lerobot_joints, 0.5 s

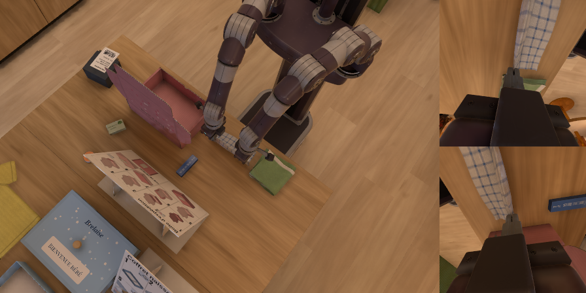R joints -14 63 7 77 0 33 -76, 526 -69 76, 0 0 -100, 100 0 0, 2. L joints -12 55 20 71 0 34 -78, 523 88 77, 0 0 -100, -100 0 0, 2. Torso joints 809. Base. Camera 968 264 1355, -31 -20 -93, -63 78 4
{"right_j1.pos": -14.5, "right_j2.pos": 62.8, "right_j3.pos": 6.7, "right_j4.pos": 77.3, "right_j5.pos": 0.0, "right_j6.pos": 33.3, "right_j7.pos": -75.6, "right_grip.pos": 2, "left_j1.pos": -12.2, "left_j2.pos": 55.4, "left_j3.pos": 20.4, "left_j4.pos": 70.6, "left_j5.pos": 0.2, "left_j6.pos": 33.5, "left_j7.pos": -77.7, "left_grip.pos": 2, "t1.pos": 809.0, "forward.pos": 0.0, "left.pos": 0.0, "turn_left.pos": 0.0}

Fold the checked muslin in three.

{"right_j1.pos": -15.1, "right_j2.pos": 59.3, "right_j3.pos": 9.1, "right_j4.pos": 82.5, "right_j5.pos": 0.0, "right_j6.pos": 29.1, "right_j7.pos": -75.0, "right_grip.pos": 0, "left_j1.pos": -12.8, "left_j2.pos": 52.1, "left_j3.pos": 23.0, "left_j4.pos": 75.0, "left_j5.pos": 0.2, "left_j6.pos": 29.8, "left_j7.pos": -77.2, "left_grip.pos": 0, "t1.pos": 808.9, "forward.pos": 0.1, "left.pos": -0.1, "turn_left.pos": 0.0}
